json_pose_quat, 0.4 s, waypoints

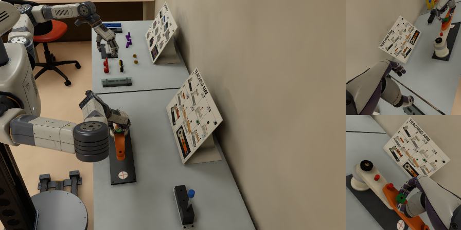R 445 -42 174, -1 2 -100, 96 30 0, 20, tips 15 29 124, 24 65 125, 7 62 124, -10 43 56, -22 42 51. L 421 409 306, 0 0 -100, -82 58 0, 65, tips 15 -7 125, 24 -87 126, 7 -87 126, -10 -41 66, -22 -39 60. Base. Camera 430 -1038 1119, 18 73 -65, 98 -20 6
{"right": {"position": [0.445, -0.042, 0.174], "rotation": [0.010, -0.593, -0.805, -0.008], "gripper": 0.020, "thumb": [0.015, 0.029, 0.124], "index": [0.024, 0.065, 0.125], "middle": [0.007, 0.062, 0.124], "ring": [-0.010, 0.043, 0.056], "little": [-0.022, 0.042, 0.051]}, "left": {"position": [0.421, 0.409, 0.306], "rotation": [0.000, 0.461, -0.887, 0.000], "gripper": 0.065, "thumb": [0.015, -0.007, 0.125], "index": [0.024, -0.087, 0.126], "middle": [0.007, -0.087, 0.126], "ring": [-0.010, -0.041, 0.066], "little": [-0.022, -0.039, 0.060]}, "base": [0.000, 0.000, 0.000]}

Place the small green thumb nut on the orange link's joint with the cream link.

{"right": {"position": [0.445, -0.039, 0.174], "rotation": [0.000, -0.883, -0.469, -0.006], "gripper": 0.005, "thumb": [0.020, 0.045, 0.119], "index": [0.022, 0.056, 0.122], "middle": [0.007, 0.058, 0.123], "ring": [-0.010, 0.044, 0.056], "little": [-0.021, 0.041, 0.051]}, "left": {"position": [0.421, 0.410, 0.305], "rotation": [0.001, 0.461, -0.887, 0.001], "middle": [0.007, -0.087, 0.125], "ring": [-0.010, -0.041, 0.065], "little": [-0.021, -0.039, 0.059]}}
